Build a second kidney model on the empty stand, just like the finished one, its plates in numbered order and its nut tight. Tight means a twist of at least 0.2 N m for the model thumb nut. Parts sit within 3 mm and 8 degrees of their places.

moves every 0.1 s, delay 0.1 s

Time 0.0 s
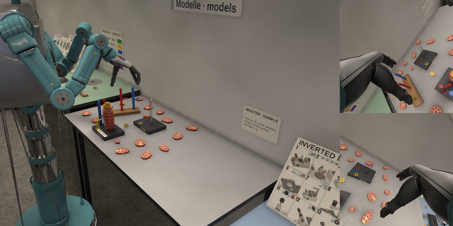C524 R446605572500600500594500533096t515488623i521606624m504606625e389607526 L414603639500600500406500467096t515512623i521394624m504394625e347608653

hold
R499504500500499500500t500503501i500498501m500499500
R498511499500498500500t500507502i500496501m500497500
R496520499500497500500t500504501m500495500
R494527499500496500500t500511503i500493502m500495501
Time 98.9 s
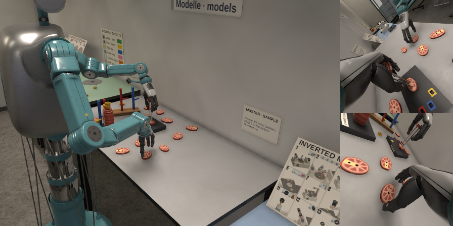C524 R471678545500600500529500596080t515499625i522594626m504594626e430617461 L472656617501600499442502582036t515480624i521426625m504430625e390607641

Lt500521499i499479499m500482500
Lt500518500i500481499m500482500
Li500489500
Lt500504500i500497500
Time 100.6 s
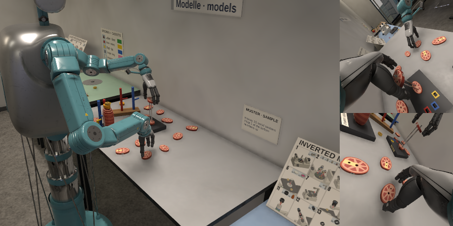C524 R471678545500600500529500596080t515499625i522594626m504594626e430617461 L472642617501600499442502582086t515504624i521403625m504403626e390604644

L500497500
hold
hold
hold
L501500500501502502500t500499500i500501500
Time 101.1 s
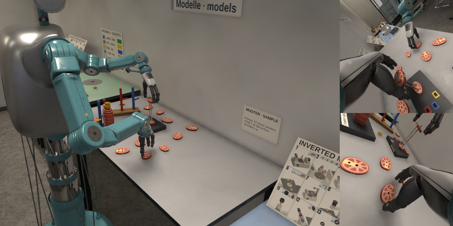C524 R471678545500600500529500596080t515499625i522594626m504594626e430617461 L472641617501600499442502582086t515504624i521403625m504403626e391603645

L502501500502503503500t500497500i500503500m500502500
L502501500502505505500t500496501i500504501m500501500
L502502500502507507500t500498500i500503500m500501500
L503502500503509508500
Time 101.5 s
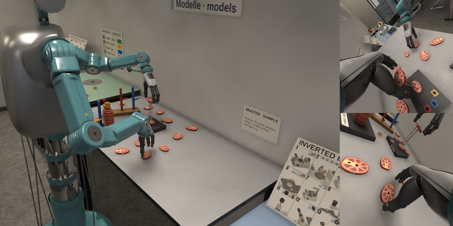C524 R471678545500600500529500596080t515499625i522594626m504594626e430617461 L473642617495600501447497585081t515501625i521406626m504404626e396599642

L503502500504509509500t500496500i500503500m500501500
L503502499504508508500t500497500m500504500
L503501499503507507500i500503500m500501499
L502501499502505505500i500501500m500501500
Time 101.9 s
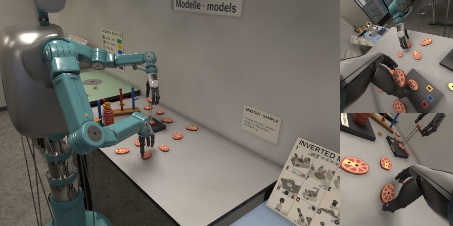C524 R471678545500600500529500596080t515499625i522594626m504594626e430617461 L474643617484598507459487590075t515498625i521409625m504407626e405590636

L502501499501504503500
Lt500496500i500503500m500503500
Lt500501500i500501500m501500500
Lt500497500i500503500m500502500
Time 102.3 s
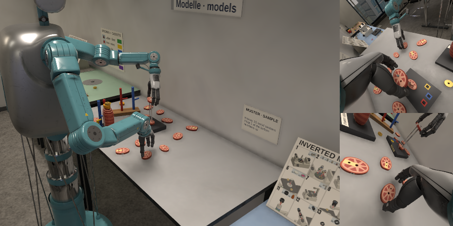C524 R471678545500600500529500596080t515499625i522594626m504594626e430617461 L474643617480598509464484592071t515496625i521411625m504408625e408587633

Lt500501500i500498500
Lt500499500i500502500m500503500
Lt500497500i500505500m500505500
Li500505500m500505500
Li500505500m500505500
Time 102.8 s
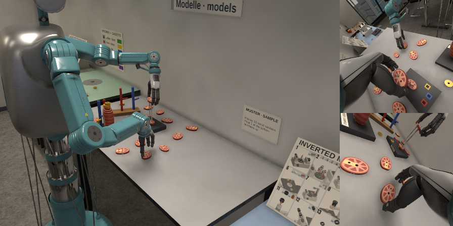C524 R471678545500600500529500596080t515499625i522594626m504594626e430617461 L474643617480598509464484592064t515494625i521416625m504413625e408587633

Lt500497500i500505500m500505500
Lt500497500i500505500m500505500
Lt500502500i500505500m500505500
Li501500500m500505500
